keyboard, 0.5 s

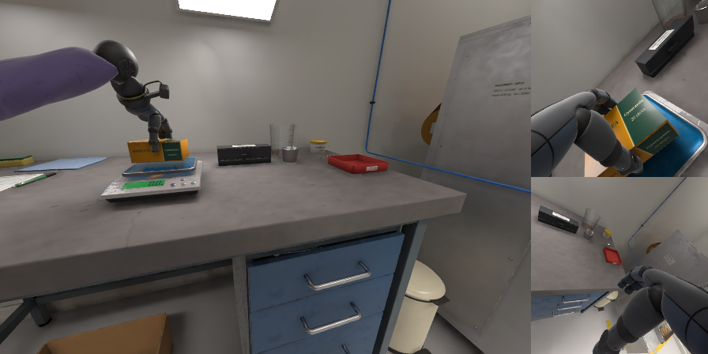R 129 -128 155, 0 100 0, 49 0 87, 83, tips 17 -11 104, 26 92 107, 7 92 107. L -290 80 521, 1 100 0, 15 0 -99, 72, tips 17 2 106, 26 -85 107, 7 -85 107. Camera 191, 0 32 95, 100 0 0

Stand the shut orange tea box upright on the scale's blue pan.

L> a1 f6 s1 x15
